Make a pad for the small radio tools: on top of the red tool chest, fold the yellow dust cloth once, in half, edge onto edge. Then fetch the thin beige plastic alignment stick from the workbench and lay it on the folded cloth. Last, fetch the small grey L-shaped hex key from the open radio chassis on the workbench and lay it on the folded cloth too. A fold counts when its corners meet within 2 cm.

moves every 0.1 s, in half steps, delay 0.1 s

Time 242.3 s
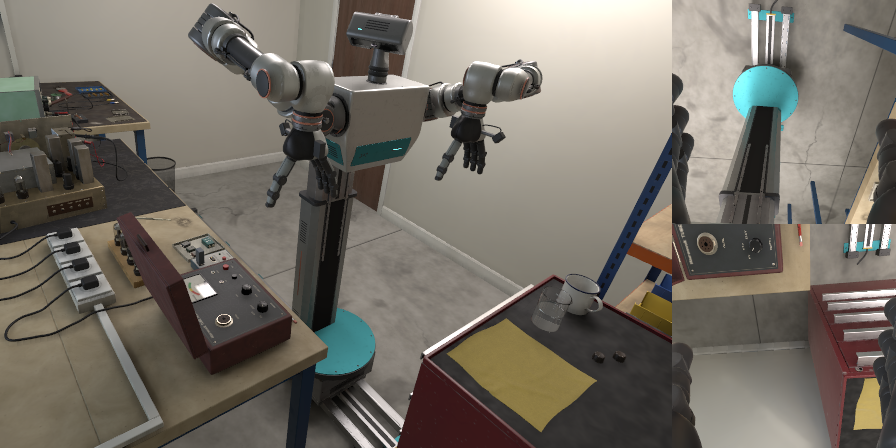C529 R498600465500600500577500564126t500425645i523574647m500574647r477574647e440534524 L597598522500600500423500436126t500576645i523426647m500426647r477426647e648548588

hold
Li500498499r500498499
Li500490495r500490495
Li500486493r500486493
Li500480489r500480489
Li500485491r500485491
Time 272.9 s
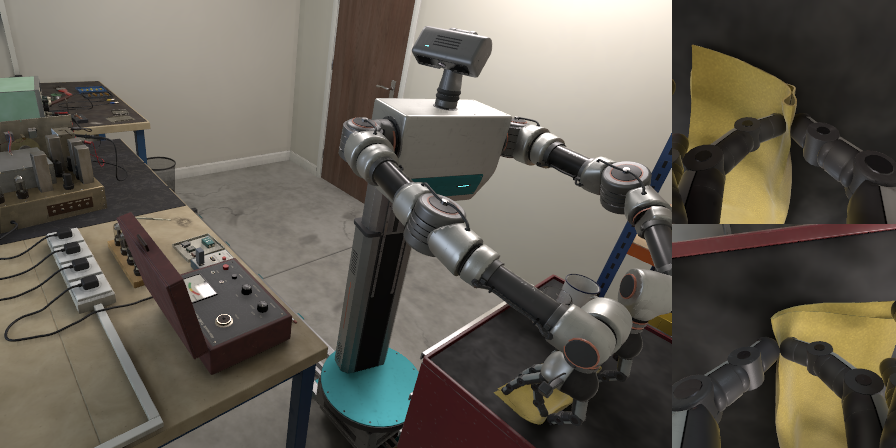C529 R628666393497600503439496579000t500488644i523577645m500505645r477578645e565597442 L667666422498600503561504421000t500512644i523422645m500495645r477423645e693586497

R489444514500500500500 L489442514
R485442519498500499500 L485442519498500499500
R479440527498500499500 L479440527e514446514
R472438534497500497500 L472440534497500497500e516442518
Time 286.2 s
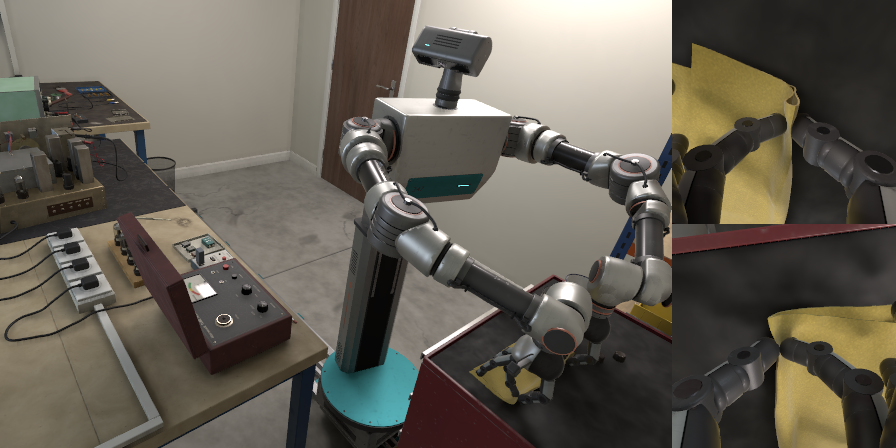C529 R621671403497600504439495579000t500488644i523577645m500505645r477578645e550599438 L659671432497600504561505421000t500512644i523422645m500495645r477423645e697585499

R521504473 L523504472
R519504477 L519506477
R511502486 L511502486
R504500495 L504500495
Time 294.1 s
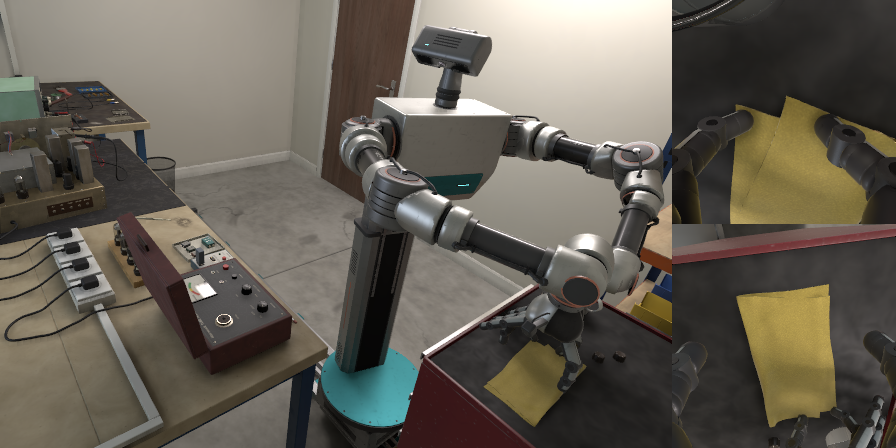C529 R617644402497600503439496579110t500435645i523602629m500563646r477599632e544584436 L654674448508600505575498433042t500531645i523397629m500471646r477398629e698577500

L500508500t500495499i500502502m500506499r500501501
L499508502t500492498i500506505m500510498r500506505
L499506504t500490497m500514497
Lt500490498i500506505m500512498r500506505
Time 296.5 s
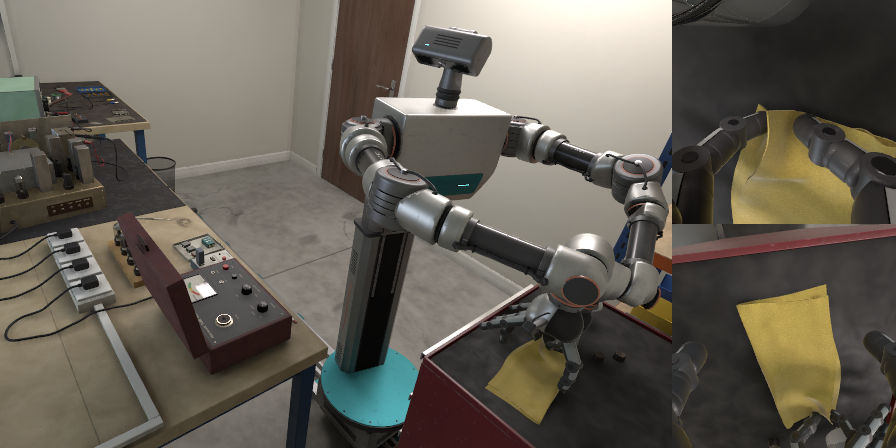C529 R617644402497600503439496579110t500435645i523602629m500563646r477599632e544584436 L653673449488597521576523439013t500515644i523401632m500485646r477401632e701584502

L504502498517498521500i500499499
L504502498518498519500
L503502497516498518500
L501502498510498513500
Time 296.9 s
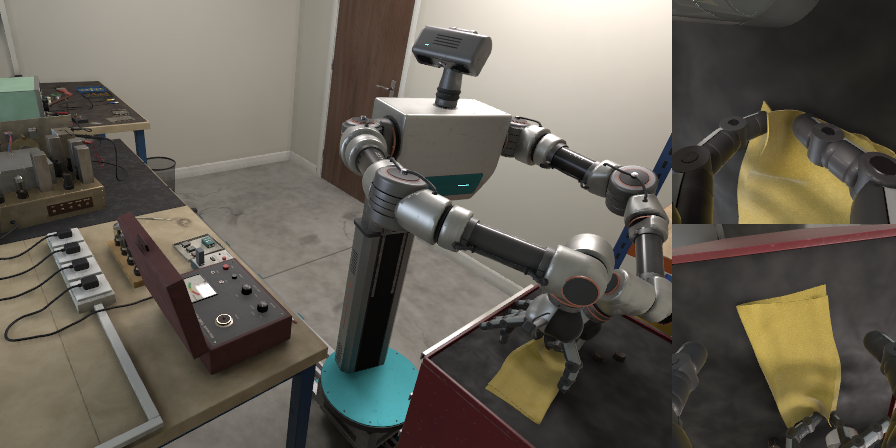C529 R617644402497600503439496579110t500435645i523602629m500563646r477599632e544584436 L653673449472590534571543445012t500514644i523400631m500485646r477399631e701594501

hold
hold
Lt500500501m500502499
Lt500497499i500502502m500507497r500501501
Lt500494498i500505504m500512495r500504503
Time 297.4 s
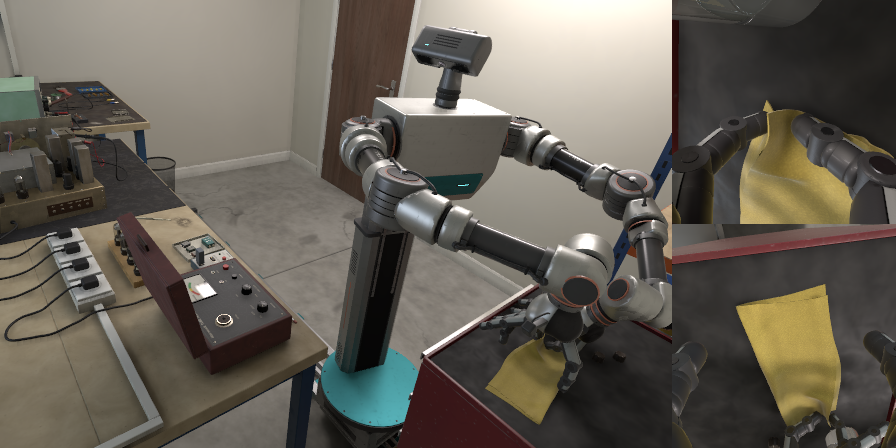C529 R617644402497600503439496579110t500435645i523602629m500563646r477599632e544584436 L653673449470588535570546446010t500514644i523400631m500486646r477399631e701595501

Lt500493497i500506505m500512495r500507506
Lt500494498i500506505r500507505
L500498500i500507505m500507498r500506505
L500496500i500507504r500507505
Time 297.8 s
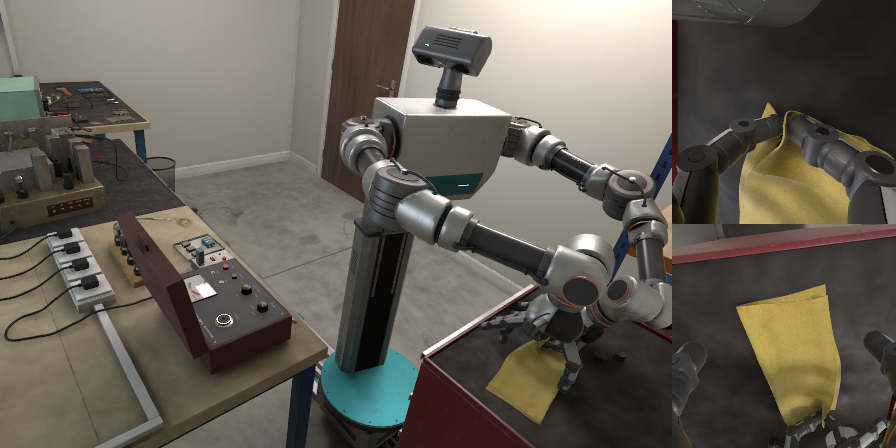C529 R617644402497600503439496579110t500435645i523602629m500563646r477599632e544584436 L653673449470588536570546446000t500510643i523407637m500493643r477407637e701595501

Li500507504r500507504
Lt500494498i500507504r500504503
Li500507504m500507497r500503502
Li500507504r500503502
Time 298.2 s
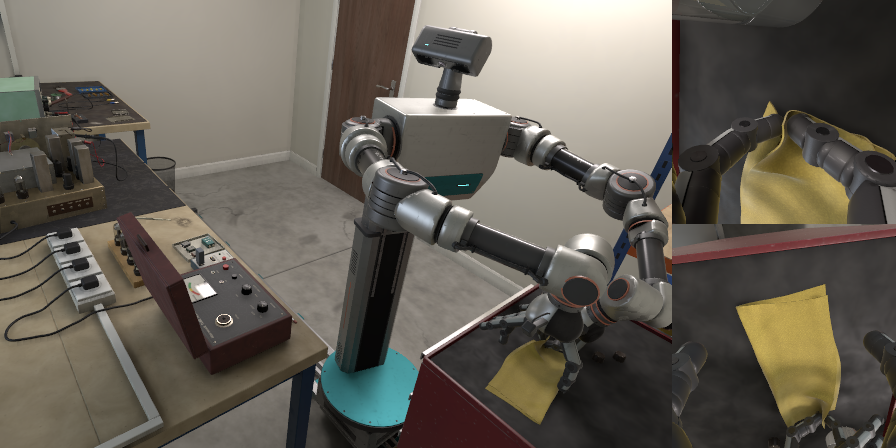C529 R617644402497600503439496579110t500435645i523602629m500563646r477599632e544584436 L653672449470588536570546446000t500511643i523415642m500494644r477412641e701595501

Lm500508497r500501500
Li500503501
Lt500493498r500501500
Li500501500r500503502
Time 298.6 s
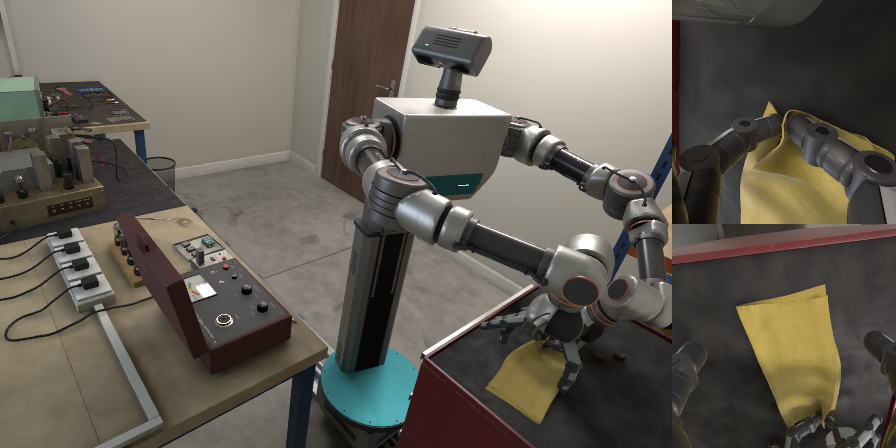C529 R617644402497600503439496579110t500435645i523602629m500563646r477599632e544584436 L653672449470588536570546446000t500511643i523421645m500494644r477414642e701595501

Li500501500r500505502
L500494500m500509496
L501486498t500493497r500502501
L503482497r500503501
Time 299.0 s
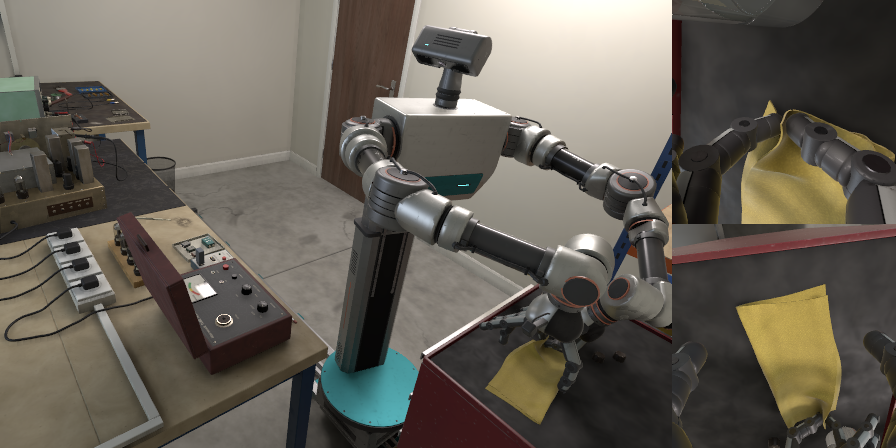C529 R617644402497600503439496579110t500435645i523602629m500563646r477599632e544584436 L653671449470588536570546446000t500510644i523423645m500493644r477419644e701594501

L501484498
L501484498
L503484497
hold
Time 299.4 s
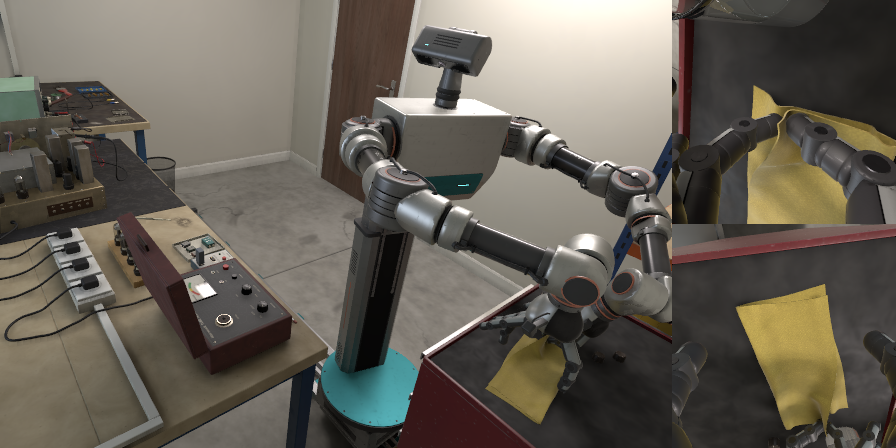C529 R617644402497600503439496579110t500435645i523602629m500563646r477599632e544584436 L653668448470588536570546446000t500510644i523423645m500493644r477422645e701592502

hold
L500500500
hold
L500498500
L501490498497502495500
L504478498490504490500
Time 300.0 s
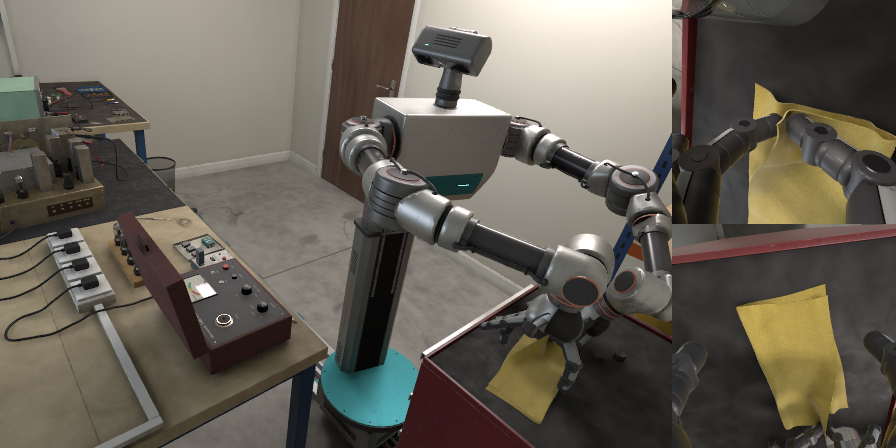C529 R617644402497600503439496579110t500435645i523602629m500563646r477599632e544584436 L654667448470588536570546446000t500510644i523423645m500493644r477422645e701592501

L505472497488504486500
L507470495488504486500
L505470494487504487500
L505470494487506487500
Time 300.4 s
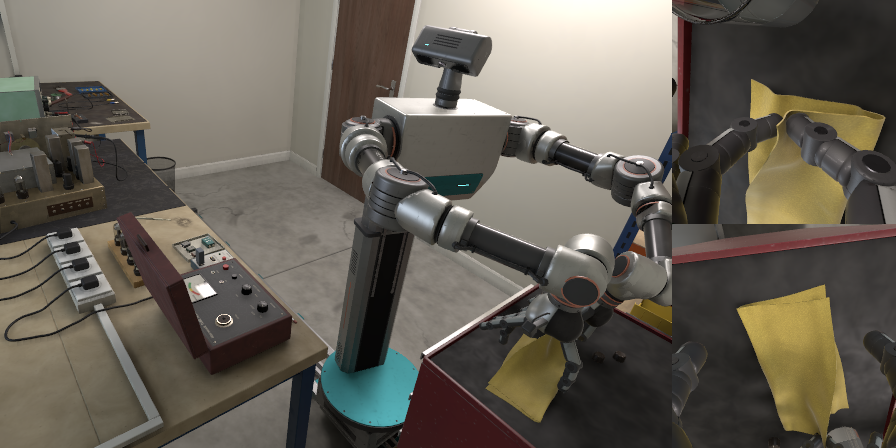C529 R617644402497600503439496579110t500435645i523602629m500563646r477599632e544584436 L655661447479593529573535441000t500510644i523423645m500493644r477422645e702584502

L504468495488506486500
L504468495488504486500
L504470495488504486500
L505470497490506487500
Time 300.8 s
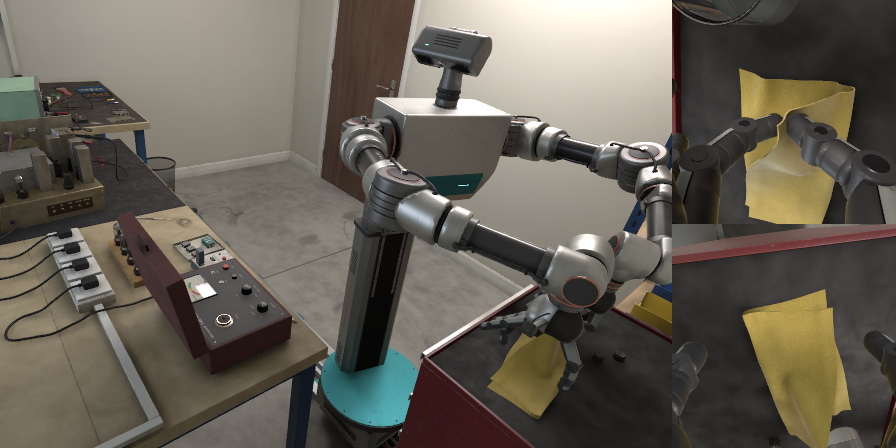C529 R617644402497600503439496579110t500435645i523602629m500563646r477599632e544584436 L657654446492598519573519435000t500510644i523423645m500493644r477422645e702574503

L505472497490506487500
L505476494489504488500
L503486497
hold
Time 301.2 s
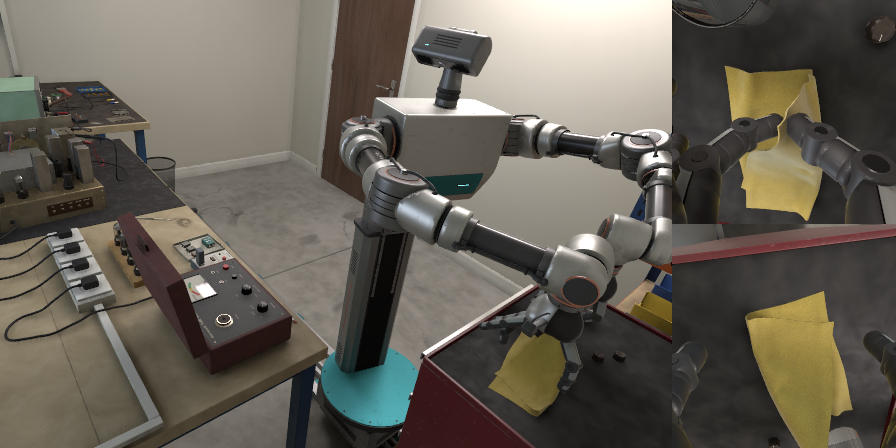C529 R617644402497600503439496579110t500435645i523602629m500563646r477599632e544584436 L658649444500599512572508431000t500510644i523423645m500493644r477422645e702568504

hold
hold
hold
L491506511
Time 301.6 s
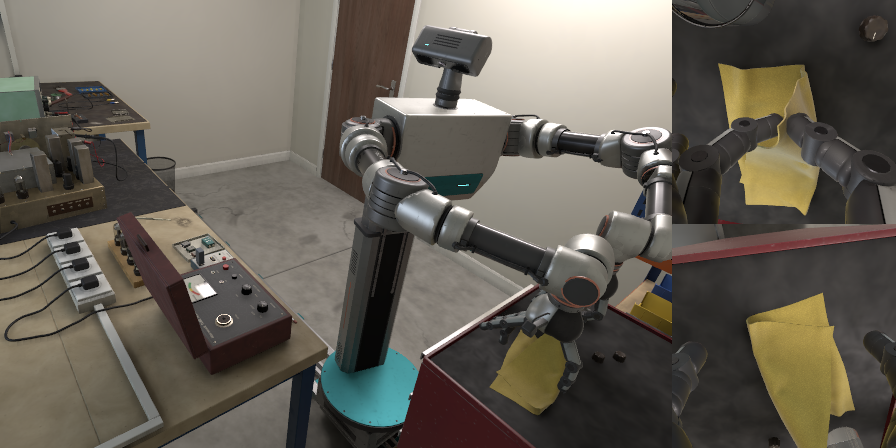C529 R617644402497600503439496579110t500435645i523602629m500563646r477599632e544584436 L658648444501599511572507431000t500510644i523423645m500493644r477422645e702568504

L482512522e500492503
L482514526
L480514528
L479516529
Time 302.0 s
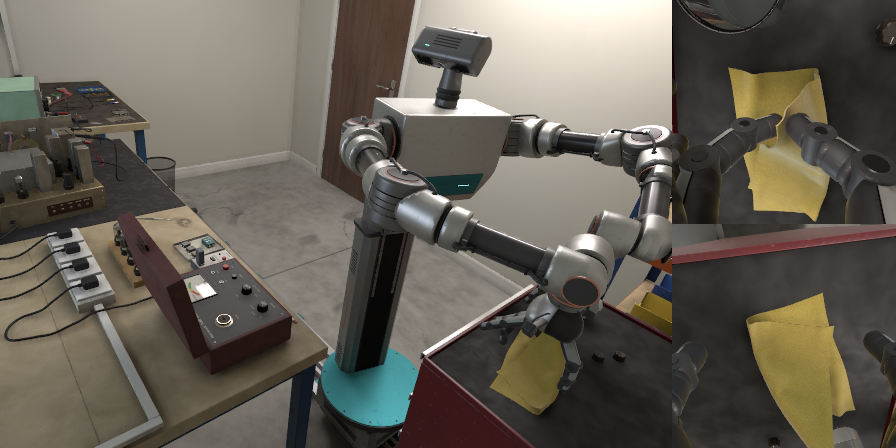C529 R617644402497600503439496579110t500435645i523602629m500563646r477599632e544584436 L655650448501599511572507431000t500510644i523423645m500493644r477422645e702567505

L477518528500500500500
L478522524
L477524520
L476526517
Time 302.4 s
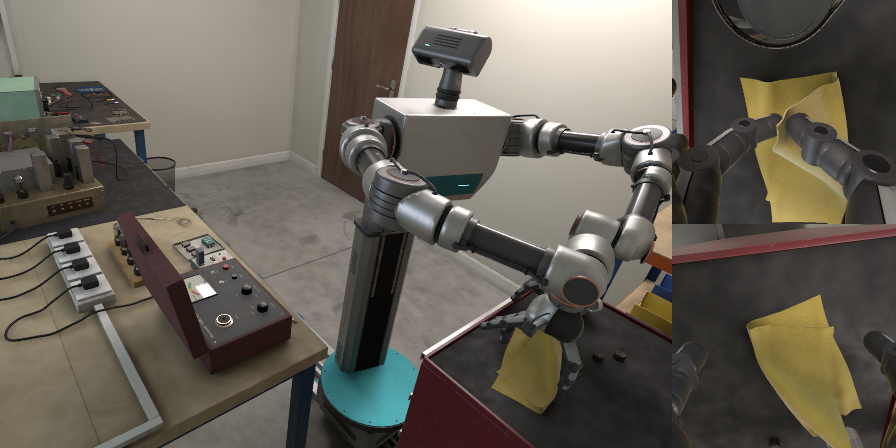C529 R617644402497600503439496579110t500435645i523602629m500563646r477599632e544584436 L650654454501599511572507431000t500510644i523423645m500493644r477422645e702567505

L477528512
L482528509500496500500
L485528509498490499500
L487526507498490499500
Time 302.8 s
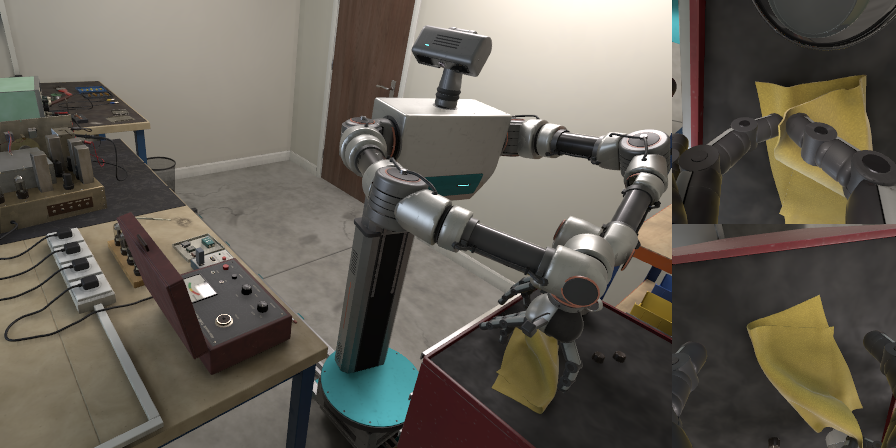C529 R617644402497600503439496579110t500435645i523602629m500563646r477599632e544584436 L645660457501599511573507432000t500510644i523423645m500493644r477422645e700570503

L489522507498492499500
L495514503
L499504502500498500500
hold
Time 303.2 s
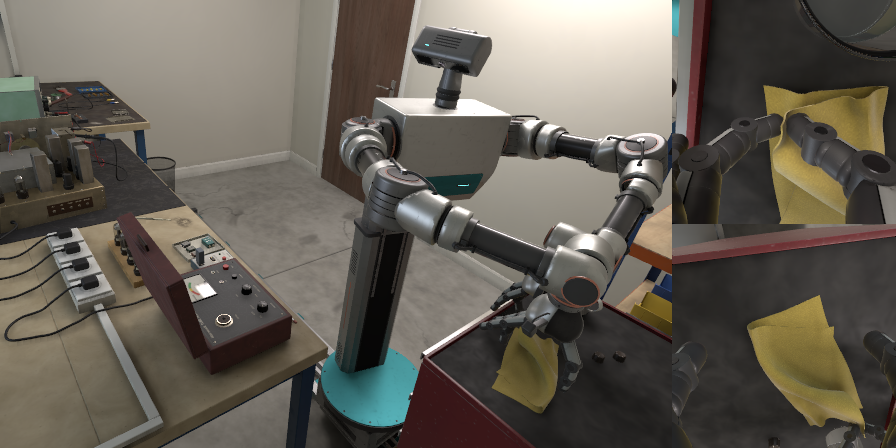C529 R617644402497600503439496579110t500435645i523602629m500563646r477599632e544584436 L643665459502599510577505436000t500510644i523423645m500493644r477422645e699571502

hold
hold
R497508513502498501500t500506500m500494500r500503497 L502506501505496504500
R495518529503496503500t500512500m500488500 L504512501509494508500
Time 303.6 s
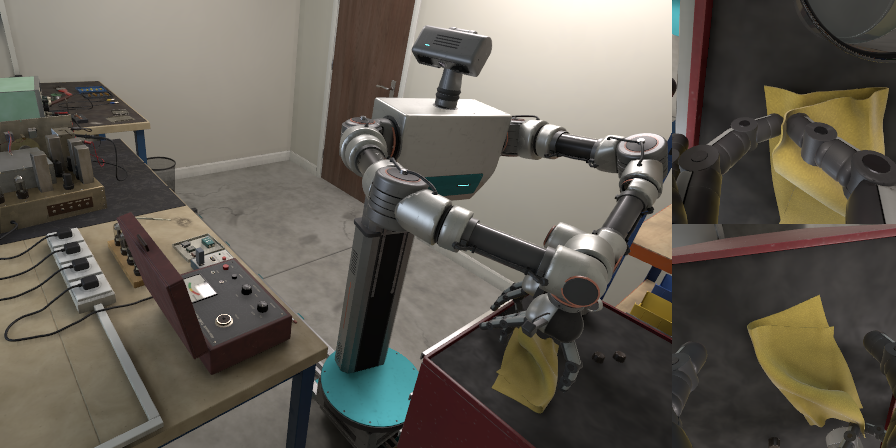C529 R616645404497600504438495579108t500436645i523602629m500562646r477599632e543584436 L643666459500599512578507438000t500510644i523423645m500493644r477422645e700572502

R493526543505494504500t500512500m500488500 L506514502512492510500
R491532552506492505500m500488500 L506514502514492511500
R491534557506492505500t500505500m500488500 L505514504514492511500
R489534558506492505500t500505500m500488500 L505514504512490510500
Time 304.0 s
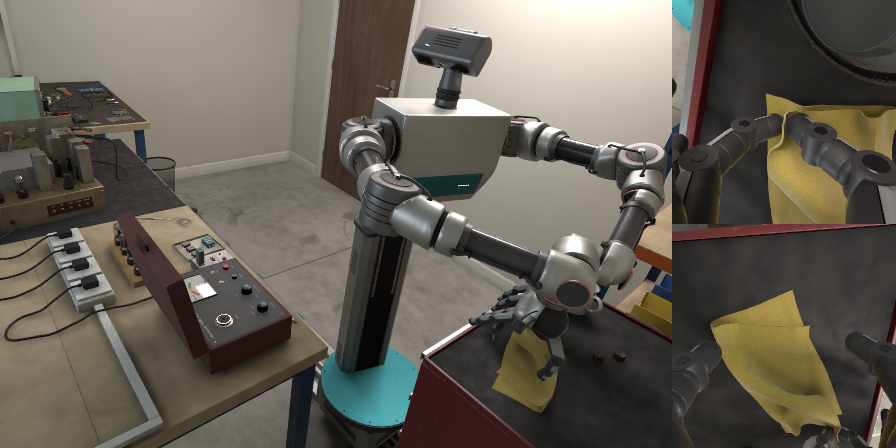C529 R615652415493600507434490575082t500447645i523602629m500547646r477599633e540587436 L644669460491597522580520444000t500510644i523423645m500493644r477422645e702579502

R489534558506492505500t500507500m500488500 L503514503509492508500
R492532555508492506500t500509500m500495500 L502512501505496507500
R493534551508492506500t500509500m500495500 L502510501
R495534542506494505500t500509500m500496500 L500512500500500500500
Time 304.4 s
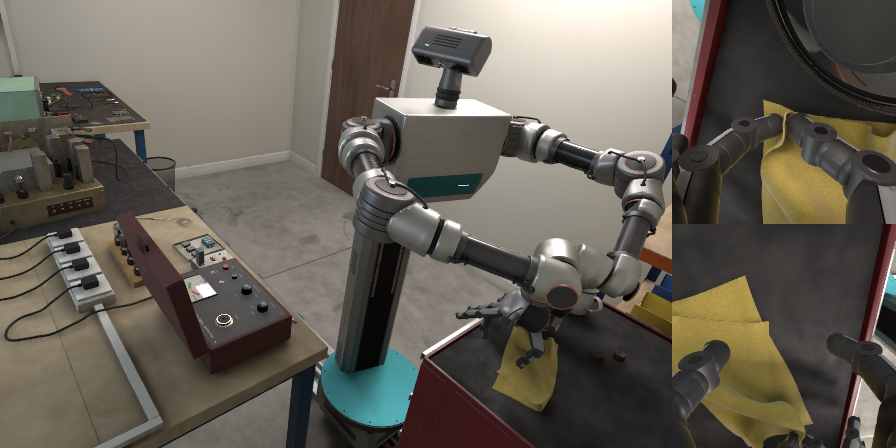C529 R613658426489599510431485571066t500454645i523602629m500537646r477599633e538590436 L645671460486596526582526448000t500510644i523423645m500493644r477422645e703583503

R496534525t500509500 L500512500
R497534510503498500500t500501500m500497500 L499510502
R499530502t500504500i500497502m500491499r500502498 L500506500
R500526500t500504500i500501500m500499500r500504496
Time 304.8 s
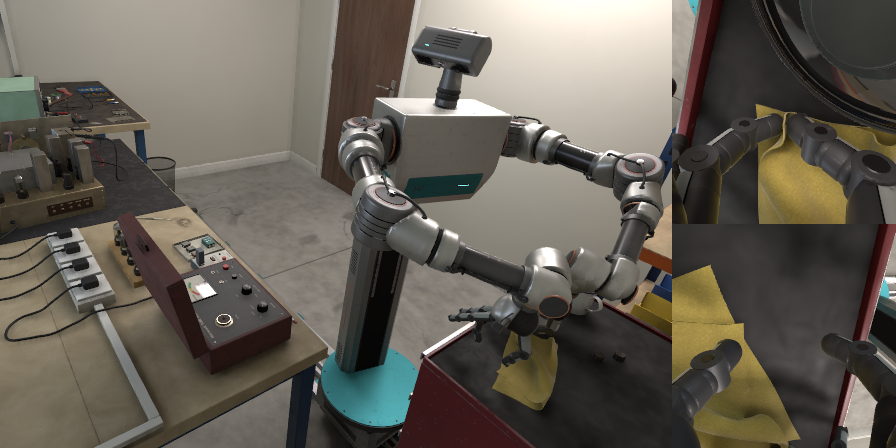C529 R612666430487598512429482569053t500461645i523601630m500532646r477598633e538595436 L645673460486596526582526448000t500510644i523423645m500493644r477422645e703584503

R500518500i500501500m500497500r500504496
Rt500503500m500504501r500502498
Rm500503500
hold
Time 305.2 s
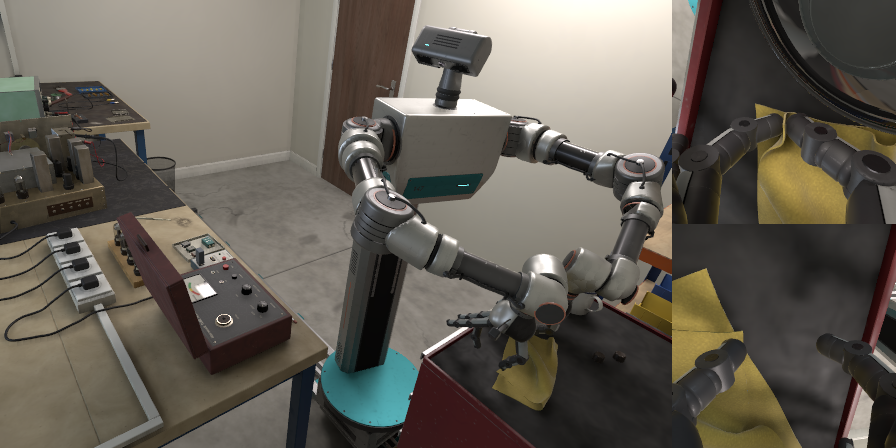C529 R612669430487598513429482569049t500464645i523602630m500531647r477597634e539596436 L645673460486596526582526448000t500510644i523423645m500493644r477422645e703584503

Ri500502498m500501500 L500504500
R503506500i500502498
R504512501 L500506500
R503514500
R503514500
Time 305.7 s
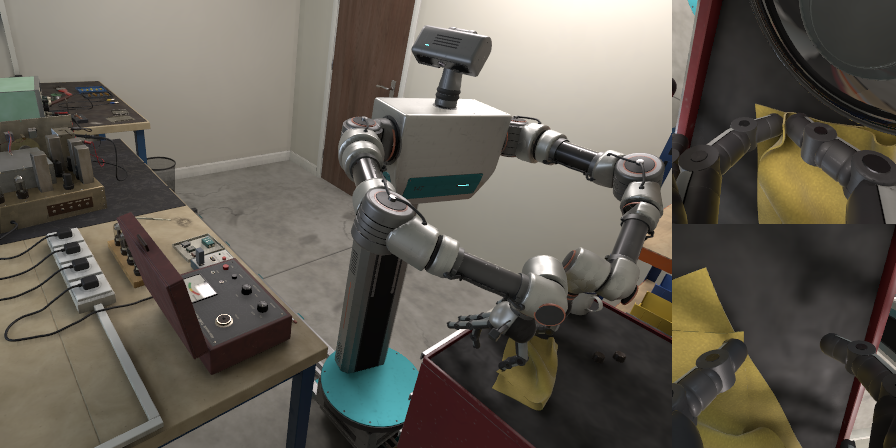C529 R612670431487598512429482569051t500465645i523601631m500533647r477596635e539597436 L645673460486596526582525448000t500510644i523423645m500493644r477422645e703584503

R501512498i500503497
R501508498
R500506500
R498504499
